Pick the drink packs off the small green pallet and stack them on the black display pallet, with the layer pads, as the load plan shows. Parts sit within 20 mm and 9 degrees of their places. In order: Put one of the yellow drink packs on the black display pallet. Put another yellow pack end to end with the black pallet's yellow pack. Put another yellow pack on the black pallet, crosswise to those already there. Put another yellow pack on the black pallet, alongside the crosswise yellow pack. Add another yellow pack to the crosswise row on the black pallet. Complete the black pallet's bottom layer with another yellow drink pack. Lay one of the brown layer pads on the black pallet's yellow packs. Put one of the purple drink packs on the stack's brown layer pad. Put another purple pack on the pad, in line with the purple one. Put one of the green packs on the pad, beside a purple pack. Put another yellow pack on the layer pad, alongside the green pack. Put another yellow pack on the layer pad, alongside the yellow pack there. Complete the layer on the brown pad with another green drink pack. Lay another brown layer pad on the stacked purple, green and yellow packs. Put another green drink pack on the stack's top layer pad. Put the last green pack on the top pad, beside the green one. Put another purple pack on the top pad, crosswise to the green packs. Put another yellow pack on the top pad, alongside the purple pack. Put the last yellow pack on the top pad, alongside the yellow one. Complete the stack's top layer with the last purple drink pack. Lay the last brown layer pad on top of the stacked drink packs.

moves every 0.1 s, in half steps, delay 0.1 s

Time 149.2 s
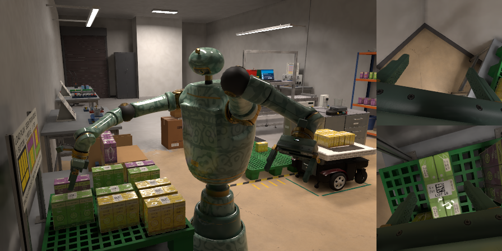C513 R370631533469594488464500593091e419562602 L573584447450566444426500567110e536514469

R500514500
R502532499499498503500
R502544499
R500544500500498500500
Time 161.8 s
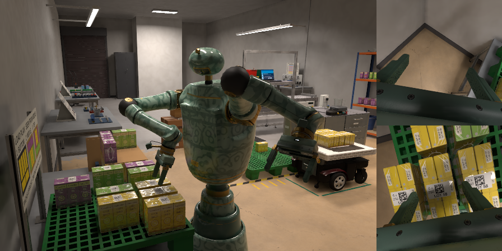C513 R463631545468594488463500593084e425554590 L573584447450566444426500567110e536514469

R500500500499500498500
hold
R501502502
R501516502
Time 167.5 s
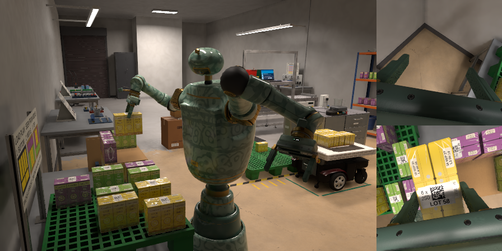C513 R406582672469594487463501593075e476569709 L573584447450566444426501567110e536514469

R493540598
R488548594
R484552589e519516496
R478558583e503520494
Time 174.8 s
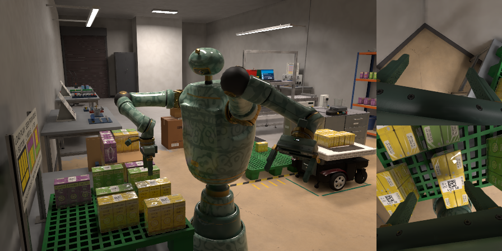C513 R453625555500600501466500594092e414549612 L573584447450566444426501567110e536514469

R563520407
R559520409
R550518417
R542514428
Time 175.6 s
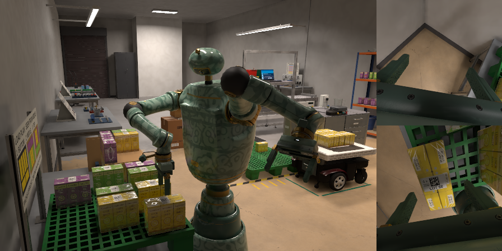C513 R473632524500600500466500594092e433557581 L573584447450566444426500567110e536514469

R499500498
hold
R502500499
R502514499
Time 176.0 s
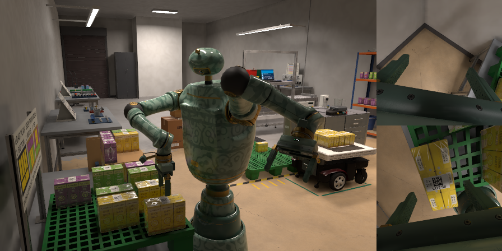C513 R473632523500600500466500594092e433558580 L573584447450566444426500567110e536514469

R502530499
R502542499
R502546499500498500500
R502546499
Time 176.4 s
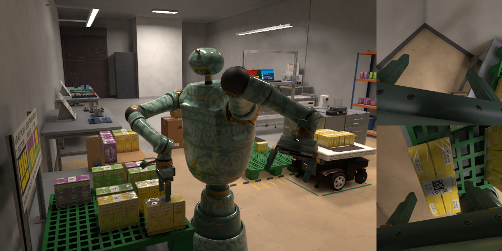C513 R473640523500600500466500594092e435561580 L573584447450566444426500567110e536514469

R500542500
R500534500
R500524500
R501514502
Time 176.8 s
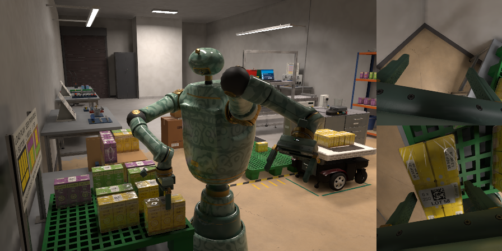C513 R473648522500600500465500594092e436567579 L573584447450566444426500567110e536514469

hold
hold
R500498500500500500471
hold
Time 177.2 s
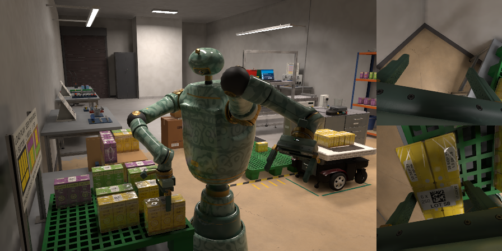C513 R473649523500600500465500594092e437568579 L573584447450566444426500567110e536514469

hold
hold
R500496500
R501476502
R501448502
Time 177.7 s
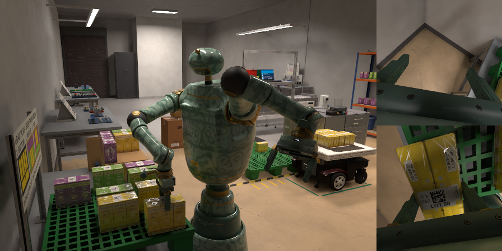C513 R473649523500600500465500594075e437568579 L573584447450566444426500567110e536514469

R502410499498500501500
R502378499
R502370499
R501376502
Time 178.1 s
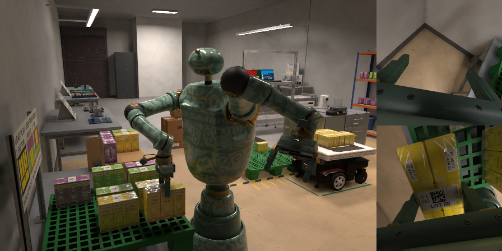C513 R473631523500600500465500594075e434559580 L573584447450566444426500567110e536514469

R492386514
R483396530
R465414556
R453434575
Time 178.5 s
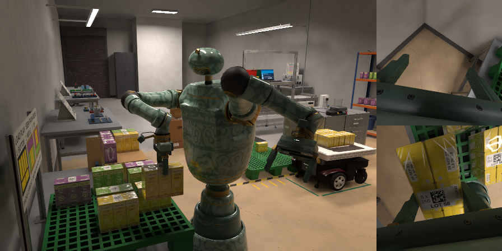C513 R471610527500600500465500594075e430544584 L573584447450566444426500567110e536514469

R443450587
R443456590
R443460590
R443462590
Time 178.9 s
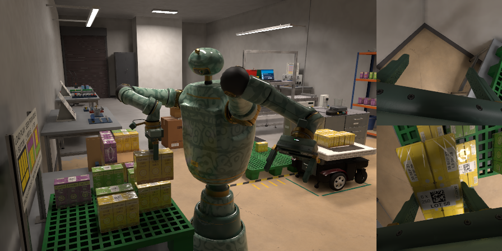C513 R459601545500600499465501594075e419537602 L573584447450566444426500567110e536514469

R441466591
R439466592
R440468593e492482620
R439468592e500484619
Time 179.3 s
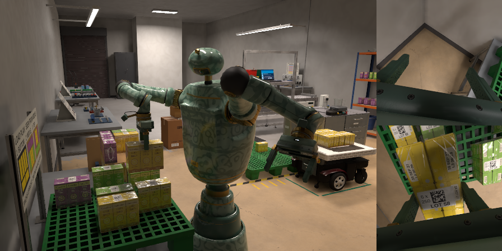C513 R446596564500600500465501594075e413534625 L573584447450566444426500567110e536514469

R439472592e511492618
R439474592e519496620
R439474592e529498612
R439474592501500502500e534506609
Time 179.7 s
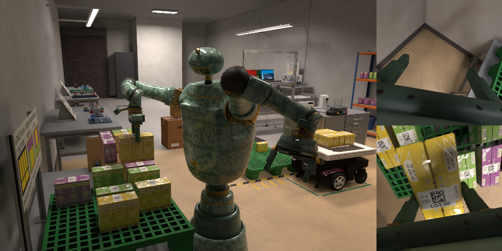C513 R433592584501600500464501593075e415532651 L573584447450566444426500567110e536514469

R445476593e539518606
R451478596e547524604
R460480600e555530602
R468480605e563536595
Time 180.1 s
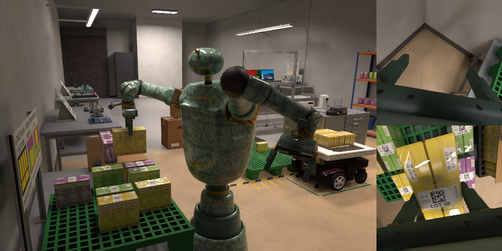C513 R421590604500600500464500593075e423536673 L573584447450566444426500567110e536514469

R476480605e568544588
R485482607498500501500
R492484608
R499486608
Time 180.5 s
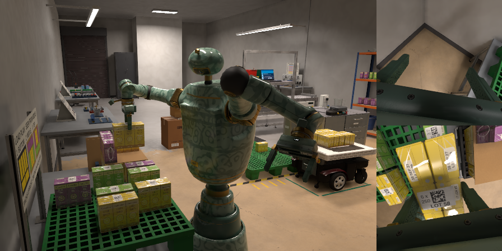C513 R416588628500600501463499593075e437546692 L573584447450566444426500567110e536514469

R503486608
R507490606e586536546
R504498605497500499500e592510545
R501506607e595496538 Le500500500
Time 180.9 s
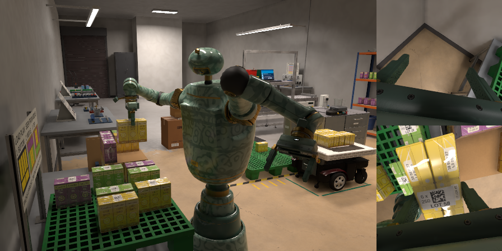C513 R417588651500600500463500593075e454557704 L573584447450566444426501567110e536514469

R494516607e584498531
R486526602e571502520
R481538596
R478546591
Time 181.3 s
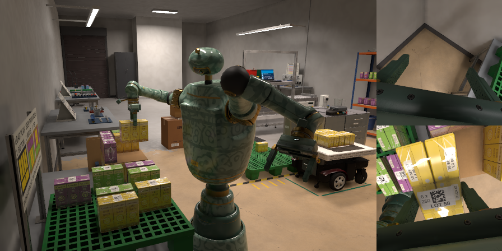C513 R415595673500600499463501593075e472558710 L573584447450566444426501567110e536514469

R473554582
R468560573e503518498 Le500500500
R469556559
R472548548
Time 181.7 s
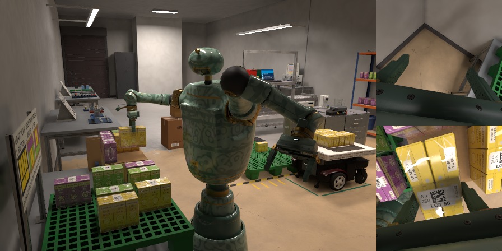C513 R408610690500600499463501593075e477561711 L573584447450566444426501567110e536514469

R479532532
R486516520
R493500508
R499492503
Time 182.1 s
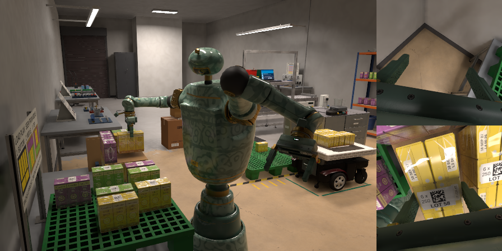C513 R404618696500600499463501593075e475563710 L573584447450566444426501567110e536514469

hold
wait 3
R503484498
hold
hold
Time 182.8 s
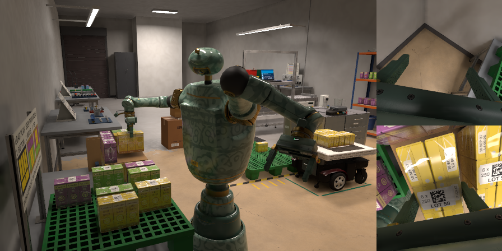C513 R404618696500600500463501593075e475563710 L573584447450566444426501567110e536514469

hold
R490502503
R481514506e483514494
R481520506e483514494
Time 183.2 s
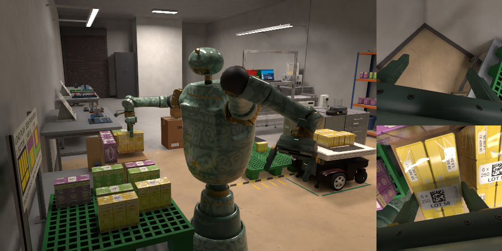C513 R403619696500600499463501593075e474563710 L573584447450566444426501567110e536514469

R487518505501500502500e486504496
R497514502e492502498
R500516500503500501510
R503510498502500499506
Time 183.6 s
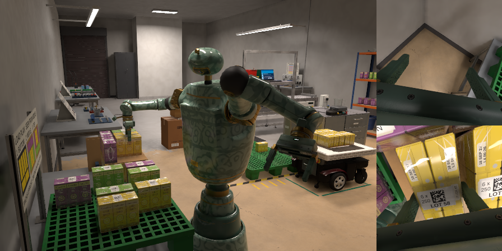C513 R400625698500600500463500593075e471566709 L573584447450566444426501567110e536514469

hold
hold
hold
hold
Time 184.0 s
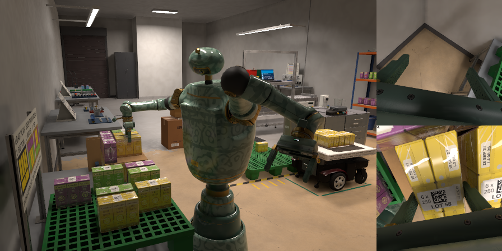C513 R400627697500600500463500593081e471566709 L573584447450566444426501567110e536514469

hold
hold
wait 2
R499500503
hold
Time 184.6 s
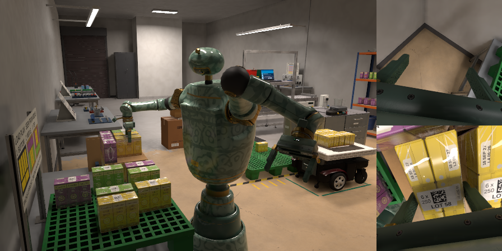C513 R400627698500600500463500593081e471566709 L573584447450566444426500567110e536514469

hold
hold
R500476500
R502450495
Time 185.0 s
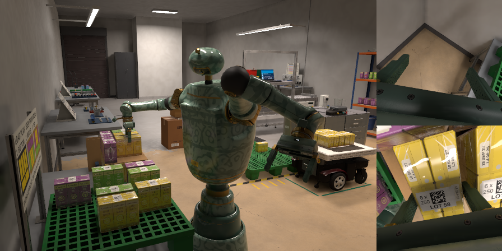C513 R400627698500600500463500593081e471566709 L573584447450566444426500567110e536514469

R503434473
R505428447e494486501
R507440418
R511462402
